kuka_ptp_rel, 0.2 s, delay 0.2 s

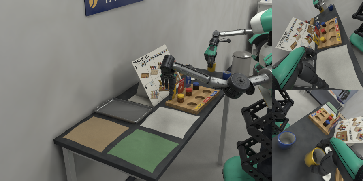R joints 83 108 -80 108 130 -72 -79, 344 -434 911, 0 0 -100, 33 94 0, 48, tips 15 14 124, 24 77 125, 6 78 125, -10 42 56, -22 42 51. L joints 91 39 -48 48 98 -107 -76, 595 307 1022, 0 0 -100, 0 100 0, 96, tips 15 12 123, 21 -106 124, 4 -106 125, -13 -107 122, -28 -104 102. Torso joints 210. Base. Camera 523 1688 1676, 16 -89 -42, -99 -17 -3

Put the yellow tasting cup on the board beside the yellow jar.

R: PTP_REL {A1 0.41, A2 -2.13, A3 0.32, A4 4.89, A5 -2.26, A6 2.71, A7 5.49}
R: GRIP(33.5)
L: PTP_REL {A1 0.05, A2 -0.11, A3 -0.04, A4 -0.20, A5 -0.05, A6 0.00, A7 -0.09}
